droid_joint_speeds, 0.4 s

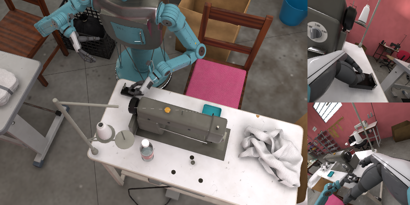R joints 70 47 -26 137 85 -69 97, 436 -61 1027, -24 89 -40, 96 16 -22, 96, tips 15 -12 123, 21 106 124, 4 106 125. L joints 11 36 -12 133 39 -42 71, 500 124 797, 22 -87 -44, -97 -24 -1, 0, tips 16 -38 122, 16 -56 123, 7 -45 63. Torso joints 140. Camera 1163 513 2204, -40 -15 -90, -30 95 -3

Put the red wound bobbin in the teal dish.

[0.00, 0.00, 0.00, 0.00, 0.00, 0.00, 0.00, 0.00, 0.000, 0.000, 0.000, 0.000, 0.000, 0.000, 0.000, 0.000, 0.000, 0.02, 0.00, 0.02, 0.05, 0.00, -0.06, 0.04, 1.00, 0.000, -0.001, 0.001, 0.000, 0.000, 0.000, 0.000, 0.000, 0.000, 0.000]
